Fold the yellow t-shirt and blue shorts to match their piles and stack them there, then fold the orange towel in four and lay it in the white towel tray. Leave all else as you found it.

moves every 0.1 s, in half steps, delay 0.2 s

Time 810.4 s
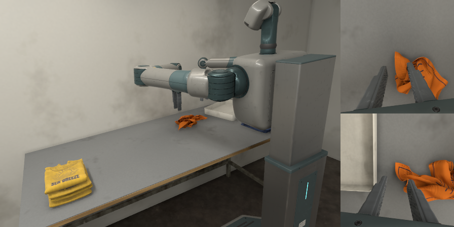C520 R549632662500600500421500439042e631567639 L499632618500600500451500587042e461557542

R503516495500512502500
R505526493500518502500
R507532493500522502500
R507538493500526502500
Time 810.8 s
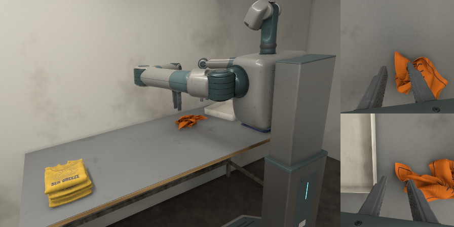C520 R549635662500600500418500443042e632569639 L499632618500600500451500587042e461557542

R509542493500530500504
R507546493498532502500
R507550491498534502497
R505552493500534502500
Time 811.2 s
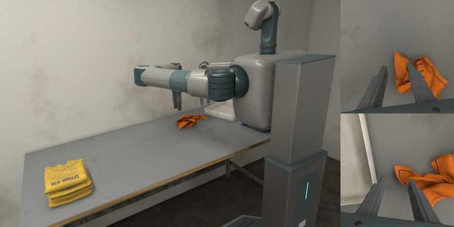C520 R550642661499600500409499458046e633573639 L499632618500600500451500587042e461557542

R507554493500536502500
R505554495500536502500
R503554495500536502500e499530494
R503552495500534502500
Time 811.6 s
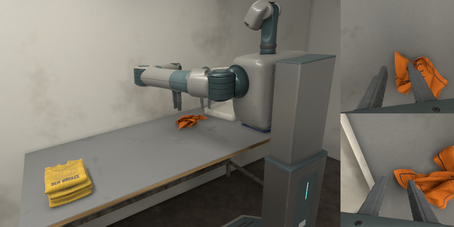C520 R551651660498600500403498477043e635579638 L499632618500600500451500587042e461557542

R501550496500532502500
R503546495498530502500
R502540498500526502500
R502536498500524500500
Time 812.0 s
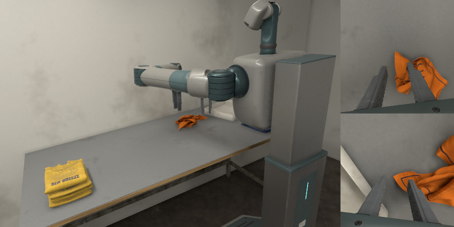C520 R551660660497600500400497497043e635584637 L499632618500600500451500587042e461557542

R501532496500520500500
R502526498
R502520498
hold
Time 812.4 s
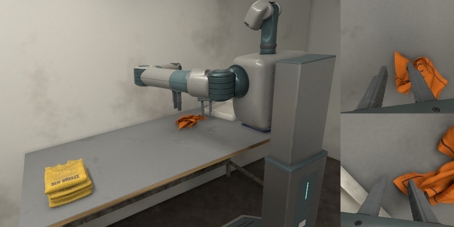C520 R552666659497600500400497509043e635587636 L499632618500600500451500587042e461557542

hold
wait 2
R502502498
R502506498
R502508498
